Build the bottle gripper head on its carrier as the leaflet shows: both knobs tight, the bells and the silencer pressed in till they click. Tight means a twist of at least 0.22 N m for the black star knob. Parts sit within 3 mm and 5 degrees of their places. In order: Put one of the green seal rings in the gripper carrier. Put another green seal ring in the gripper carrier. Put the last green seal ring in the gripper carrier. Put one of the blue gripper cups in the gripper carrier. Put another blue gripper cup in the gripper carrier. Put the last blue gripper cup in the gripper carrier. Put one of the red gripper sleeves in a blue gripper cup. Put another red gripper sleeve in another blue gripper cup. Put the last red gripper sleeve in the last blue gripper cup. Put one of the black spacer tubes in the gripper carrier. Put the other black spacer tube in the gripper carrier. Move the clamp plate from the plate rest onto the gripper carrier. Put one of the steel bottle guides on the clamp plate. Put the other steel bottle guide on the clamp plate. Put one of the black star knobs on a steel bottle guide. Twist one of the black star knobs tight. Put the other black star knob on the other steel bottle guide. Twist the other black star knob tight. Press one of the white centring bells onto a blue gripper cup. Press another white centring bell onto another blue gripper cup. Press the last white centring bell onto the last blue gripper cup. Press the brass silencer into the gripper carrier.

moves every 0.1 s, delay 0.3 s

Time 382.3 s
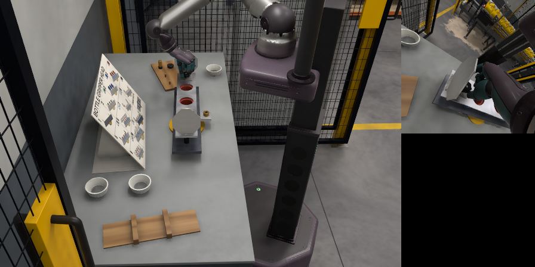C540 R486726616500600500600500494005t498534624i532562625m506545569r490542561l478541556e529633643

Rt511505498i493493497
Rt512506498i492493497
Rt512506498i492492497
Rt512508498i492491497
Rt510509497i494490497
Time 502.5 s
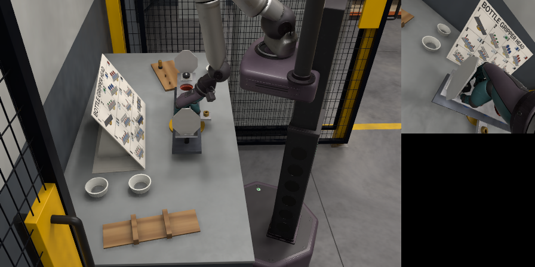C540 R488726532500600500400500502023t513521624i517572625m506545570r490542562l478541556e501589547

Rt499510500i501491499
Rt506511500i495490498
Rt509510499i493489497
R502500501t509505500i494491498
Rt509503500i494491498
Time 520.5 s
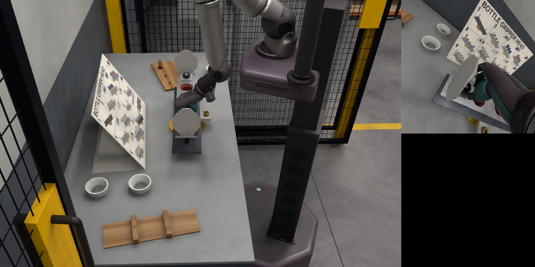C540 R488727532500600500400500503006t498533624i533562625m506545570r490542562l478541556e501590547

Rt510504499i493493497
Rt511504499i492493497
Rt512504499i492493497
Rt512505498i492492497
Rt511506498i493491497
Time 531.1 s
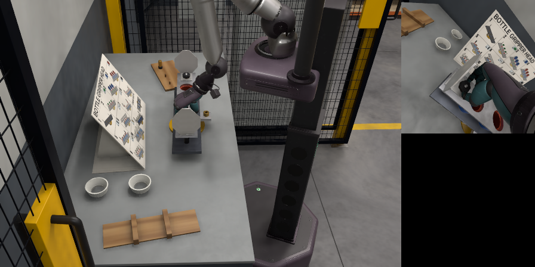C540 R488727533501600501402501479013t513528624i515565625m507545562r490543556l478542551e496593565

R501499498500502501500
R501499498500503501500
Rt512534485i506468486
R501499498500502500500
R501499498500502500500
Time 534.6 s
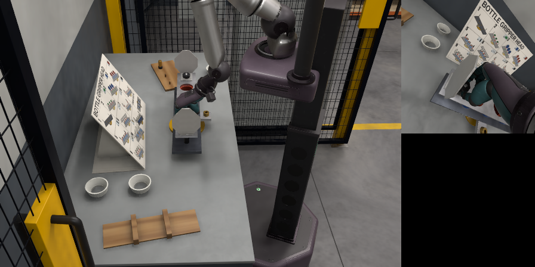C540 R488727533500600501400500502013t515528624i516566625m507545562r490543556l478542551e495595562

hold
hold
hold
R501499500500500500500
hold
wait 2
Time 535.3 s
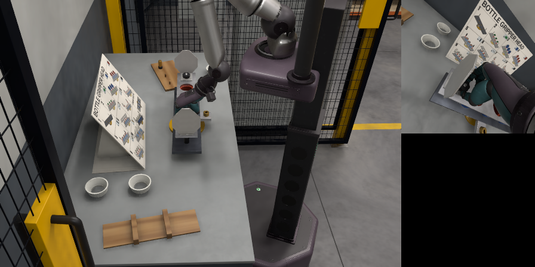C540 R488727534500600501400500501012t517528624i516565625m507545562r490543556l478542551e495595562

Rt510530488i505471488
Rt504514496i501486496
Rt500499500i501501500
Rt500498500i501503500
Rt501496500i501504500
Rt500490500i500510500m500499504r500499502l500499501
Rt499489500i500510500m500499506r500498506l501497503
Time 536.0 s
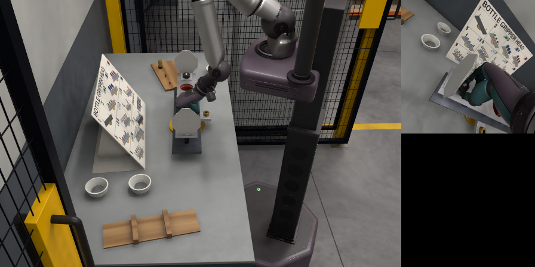C540 R488727534500600501400500501014t517527624i515566625m507545562r490543556l478542551e495594562

Rt498493500i499505500m500500506r500499504l501498506
Rt499499500m500500506r501497504l501499504
Rm500500505r500498504l500500502
Rt499502500m500499504l500500502
R501500499499497500500m500499503r500500502
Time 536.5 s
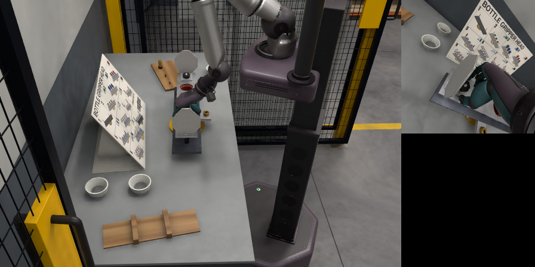C540 R488727533500600501400500501030t516516624i515577625m507544568r490542560l478540554e495594562

R500499497499493500500r500500502
R500499497499489500500l500500502
R500499498500486500500
R501499499500485500500r500501501
R502500500500485500500l501499501
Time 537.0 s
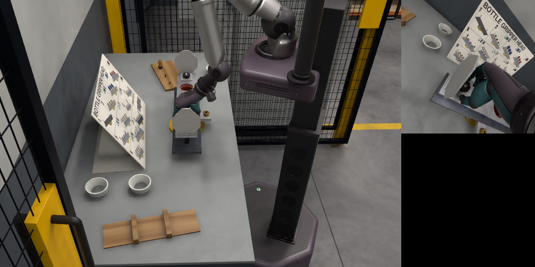C540 R488727533500600501400500498027t515518624i515576625m507543574r490540564l478540558e495594563

R502499500499486500500
R502499500499486500500
R502499500500485500500
R501499501500485500500
R501499501500489500500
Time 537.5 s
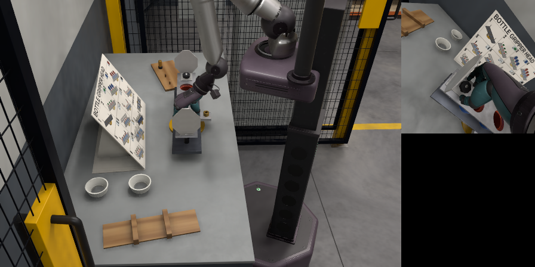C540 R488727532500600501403501478027t515518624i515576625m507543574r490540566l479539560e496593567

hold
hold
R501499500500499501500
hold
hold
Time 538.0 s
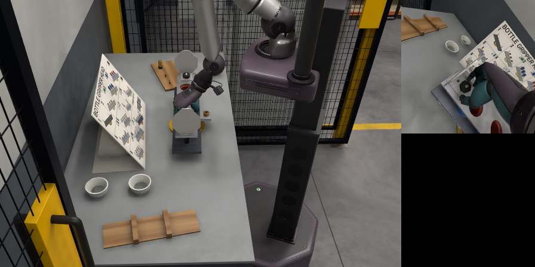C540 R488727532501600501408501461027t515518624i515576625m507543574r490540566l479539560e497592571

hold
Rt500504500i500495500
R501500500
R501500499t500504500i500495500
Rt500503500i500495500
Rt500503500i500495500
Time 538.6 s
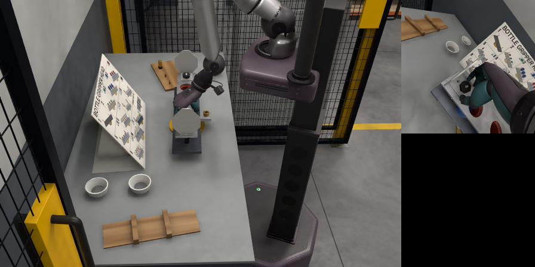C540 R488727532500600501408500460026t515518624i515575625m507543574r490540566l479539560e496593571

Rt500503500i500495500
Rt500503500i500495500
Rt500500501i500498499
Rt501514497i502485496m500500498r500500498l500501498
Rt503527491i505473489m500500497r500500497l500500497
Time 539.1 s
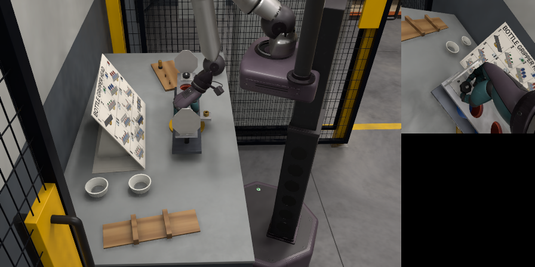C540 R488727532500600501408500460017t515524624i515568626m507543574r490540566l479539560e496593571

Rt504535486i507466485m500500497r500500497
Rm500500497r500500497l501500497
Ri506465484m500500497r500500497
Rt504534486m500500497r500500497l501501498
Rm500500497r500500497l500500498
hold
Rm500500497r500501497l500500498
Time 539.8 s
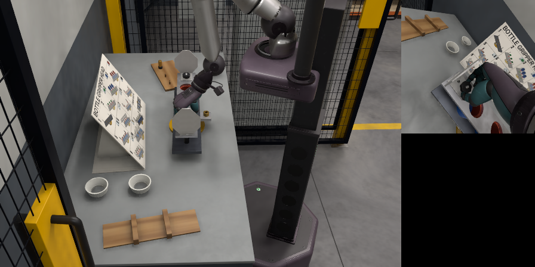C540 R488727532500600501408500460014t515526624i515566625m507543570r490540562l479539556e496593571

hold
Rm500500497l500501498
hold
Rm500501498r500501499l500501499
hold
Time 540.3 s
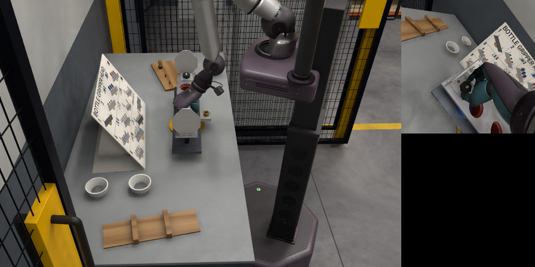C540 R488727532500600501409500460014t515526624i515566625m507543565r490541557l479540552e496593571

hold
R501499501500501500500m500501500r499501499l500501499
R501499501500502500500
R501499501500503500500
R502499501500504500500
R502499501500504500500
R502499500500504500500
R501499501500504500500
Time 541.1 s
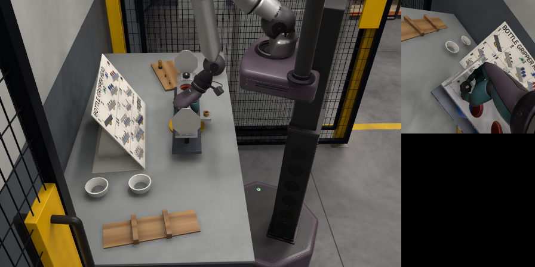C540 R488727532500600501408500461015t515526624i515566625m507545563r490542556l478542551e496593571

R501499501500504500500
R501499502500504500500
R501499502500504500500
R500500501500504500500t507534486i506466485r500501500
R500500501500504500500
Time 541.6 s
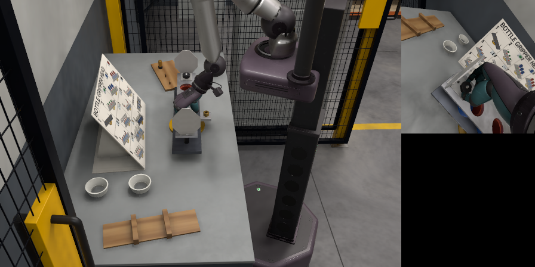C540 R488727532500600500406500466015t513526624i515566625m507545563r490542556l478542550e496593569

R501499501500504500500
R501499501500504500500
R501499501500504500500
R501499501500504500500t508535486
R501499501500504500500
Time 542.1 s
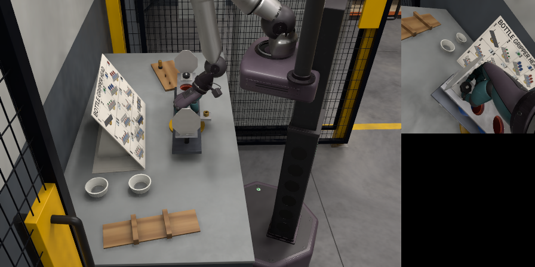C540 R488727532500600500404500471015t513526624i516565625m507545563r490543556l478542550e496593568

R501499501500504500500t509535486
R501499502500504500500
R501499502500504500500t510535485
R501499502500504500500
hold
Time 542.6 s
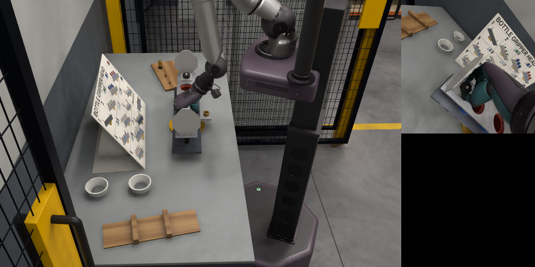C540 R488727532500600500403500476015t512526624i516565625m507545563r490543556l478542550e496593567

Rt512536485
R501499501500502500500
hold
R501499501500502500500
R501499501500502500500
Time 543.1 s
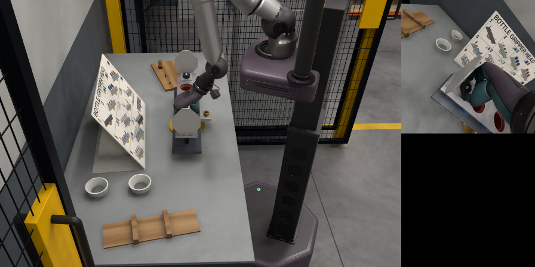C540 R488727532500600500402500479015t512526624i517565625m507545563r490543556l478542550e496593566

hold
R501500501500503500500
Rt514536485i505467485
hold
R502499501500502500500
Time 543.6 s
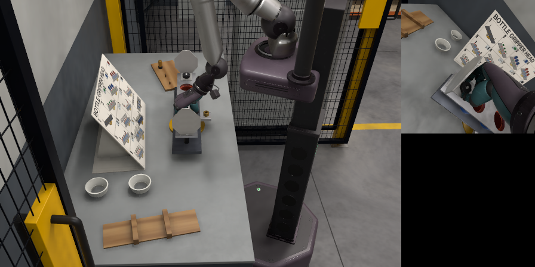C540 R488727532500600500402500481015t512526624i517565625m507545563r490543556l478542550e496593566

R502499501500503500500i506468486
R502499501500504500500
hold
R501499500500503500500
hold
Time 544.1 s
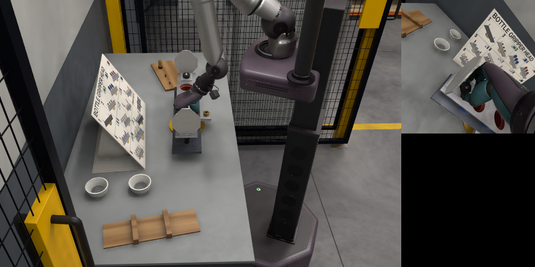C540 R488727532500600500401500483015t515525624i515565625m507545563r490543556l478542550e495594565

R501499500500503500500
hold
hold
R501499500500502501500
hold
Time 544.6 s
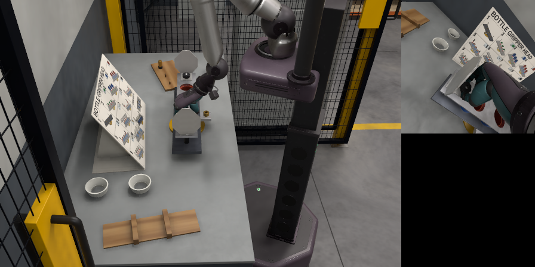C540 R488727532501600500401501486015t515525624i516565625m507545563r490543556l478542550e495594564

R501499500500502500500
R501499500500502500500
R501499500500503500500
hold
R501499500500503500500t513537484
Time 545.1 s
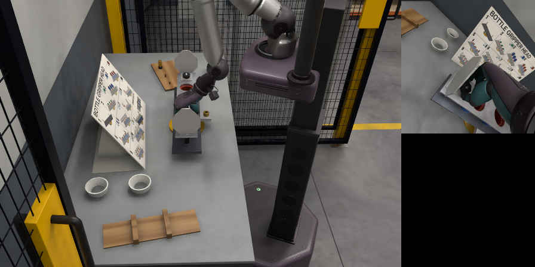C540 R488727532500600500401500487015t514525624i516565625m507545563r490543556l478542550e495594564

R501499501500504500500
R501499501500500500500
hold
hold
hold
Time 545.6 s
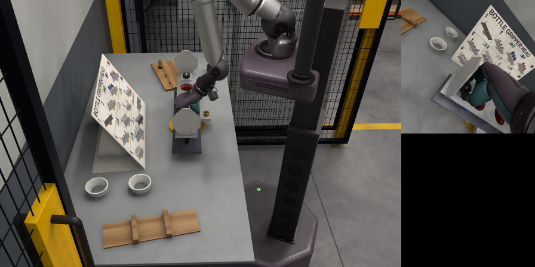C540 R488727532500600500401500490015t514525624i516565625m507545563r490543556l478542550e495594563

hold
Rt514536485i505469487
Rt507518495i501485495
Rt500499500i500501500
Rt500498500i500502500
Rt501496500i501504500
Rt501490500i500511500m500499503r500498502l500499502
Rt502489500i500512500m500499506r500499504l500499503
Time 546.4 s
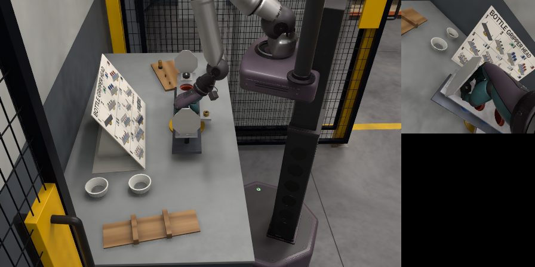C540 R488727532500600500401500488017t514524624i515566625m507545563r490543556l478542550e495594564

R502500500t500494500i499507500r500498507l501498506
Rt501500500m499500506l500500504
Rt500502500m499500505r500500504l500500502
Rm500500504r500500502l500500502
R501495501m500500503r500500502
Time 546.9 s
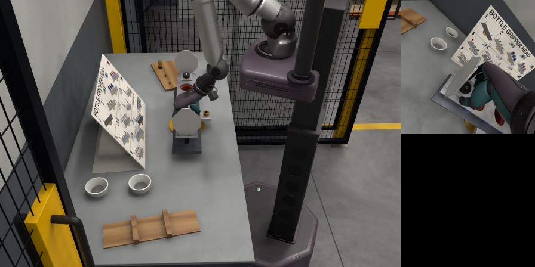C540 R488727532500600500401500489034t515513624i516579625m507544568r490541560l478540554e495594563

R501488500500501500500
R501478500500502500500r500500501l500500501
R500469501r500499501
R500460502500502501500l501500501
R500453504l501499501
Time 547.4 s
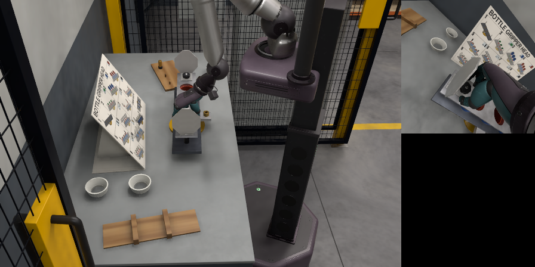C540 R488726532500600500401500489032t515515624i515578625m506544574r490541565l478540558e496592563

R501450504500501500500
R501451505
R501456504500501500500
R501463503
R500473502
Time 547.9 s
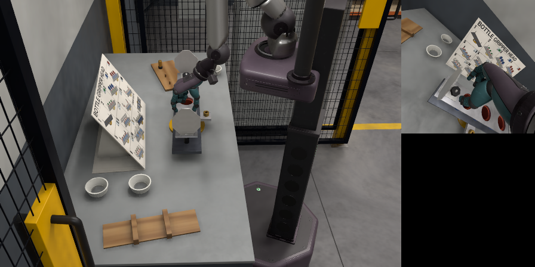C540 R487709532500600500400500492032t515515624i515578625m506544574r490540566l479539559e515574564

hold
hold
hold
hold
hold
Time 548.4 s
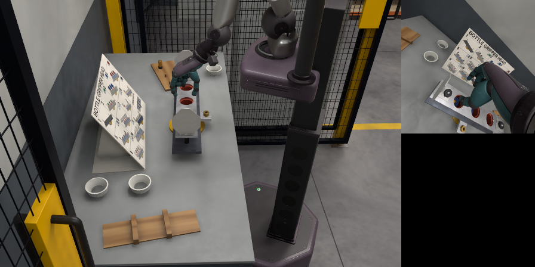C540 R487695533500600500400500493032t515515624i515578625m506544574r490540566l479539559e537562563

hold
Rt500497501i501505501m500500505
Rt500488501i503514501m499502523
Rt500479500i505519500m499525543
Rt500478498i506521498m500557543
Rt500485498i506514498m501558525
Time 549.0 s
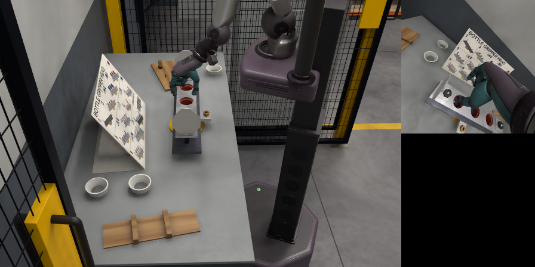C540 R487695533500600500400500493035t515513625i516582626m506544578r490540566l479539559e537562563

Rt500493498m501532506
Rm501514499
hold
R500499499
R496497495m500501500
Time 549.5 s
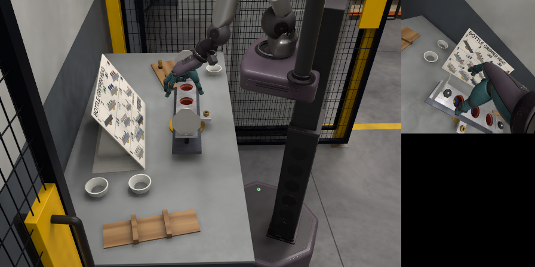C540 R487695533500600500400500493096t515488623i524606624m506601626r490540566l479539559e537562563

R491495488
R484492480
R479491473500501500500
R473489467
R470490463
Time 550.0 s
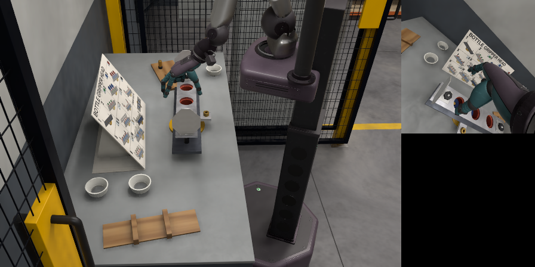C540 R485694531500600500400500493096t515488623i524606624m506606625r490540566l479539559e537562563

R468494461
R467499460499501500500
R468506460
R468512460
R470518461
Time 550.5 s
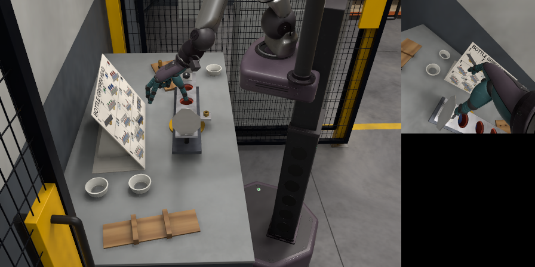C540 R473691516500600500400500494096t515488623i524606624m506606625r490540566l479539559e533564557

R471523463
R472525465
R473526467
R476530471
R480535475
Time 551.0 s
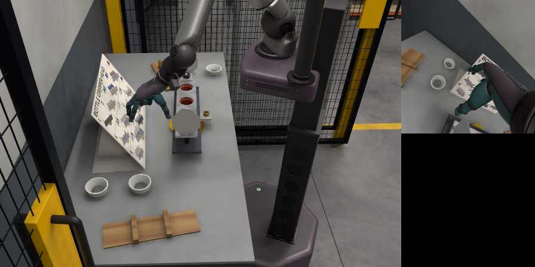C540 R459698499501600500400501495096t515488623i524606624m506606625r490540566l479539559e518573548

R485542482
R489548488
R493552493
R496553496
R499554498
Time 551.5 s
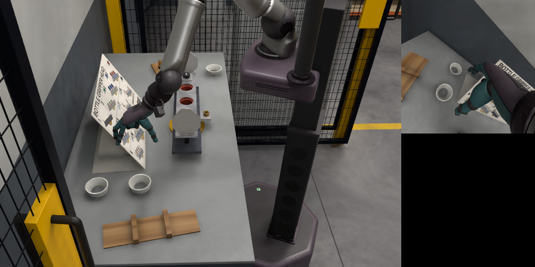C540 R449712488501600500400501495096t515488623i524606624m506606625r490540566l479539559e505588539

R501554500
R502551500
R502544500
R502535499
R501525500
